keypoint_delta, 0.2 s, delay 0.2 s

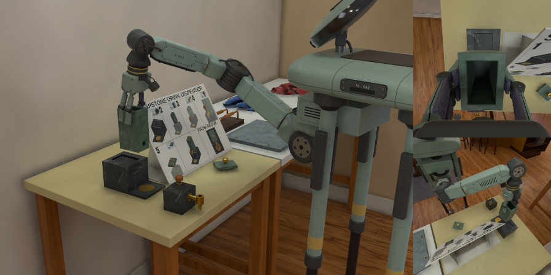R -243 452 1468, -17 98 10, 54 1 84, 58. Base. Camera 718, 0 34 94, 100 0 0

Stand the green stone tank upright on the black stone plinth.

R462531530504499509492499491 B500500500
